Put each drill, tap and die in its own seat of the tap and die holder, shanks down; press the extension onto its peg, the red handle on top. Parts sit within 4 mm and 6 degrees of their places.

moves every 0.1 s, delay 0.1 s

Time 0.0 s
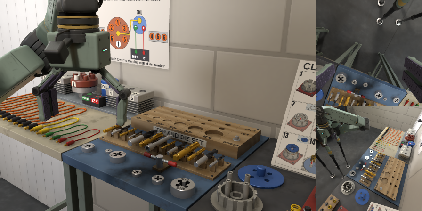C517 R476547383500600500403500523120e438527454

hold
B502499496
B506495484
B513490469
B519486454
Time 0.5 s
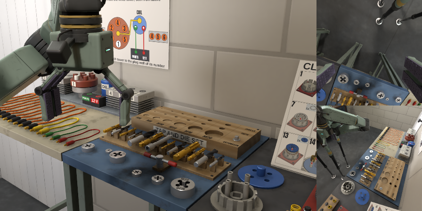C517 R480547381500600500404500527120e446527454

B524482442
B527479433
B528478430
B528478430
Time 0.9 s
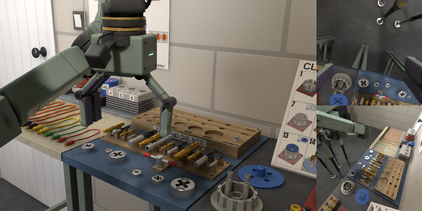C517 R497547372500600500409500542120e469527450

B526479434
B524481441
B519485452
B513490466
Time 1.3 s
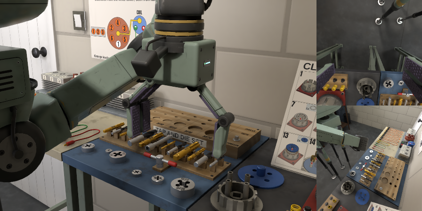C517 R515547359500600500418500558120e503527440

B507495482
hold
hold
hold
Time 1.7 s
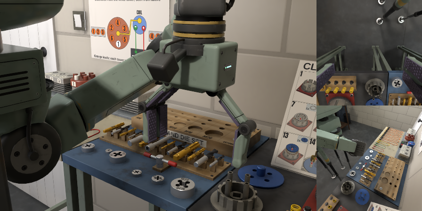C517 R519547355500600500421500562120e514527435

hold
hold
R500500500500477500460e477472511
R500500500500455500460e467462514
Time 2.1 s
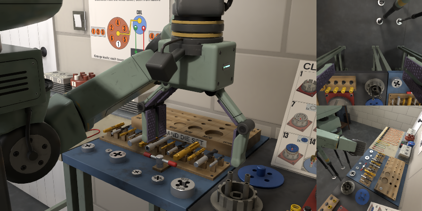C517 R519547355500600500420500559120e514527435

R500499501500444500460
R501500500500443500460e477477506
R501500500500444500460e490489502
R500500500500445500460e500500501
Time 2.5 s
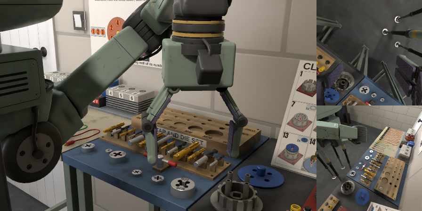C517 R519547355500600501401500484094e501513439

R500500500500443500460e502503501
R500500500500443500460e500500501
R500500500500443500460e500500500
R499500500500444500460e501502500
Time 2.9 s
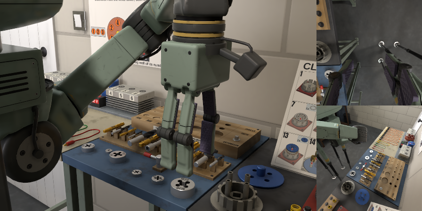C517 R519547355500600500444500417057e501513439

R500500500500443500460e498499500
R500500501500446500466e496497502
R499501507500465500500
R497503515499483501500e492506513
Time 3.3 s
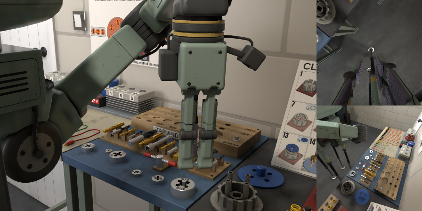C517 R518547356500600500521500402016e499512440

R496505525499493502500
R495507534498495503500
R493509542498495503500e470518534
R491510549498494503500e462520537
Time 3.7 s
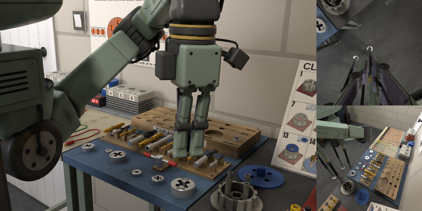C517 R517550366497600497529498404009e495517448

R490510551499494503500e462524535
R490510552499494504500e455520531
R491510551499494504500e447512526
R491511552499494503500e440505521
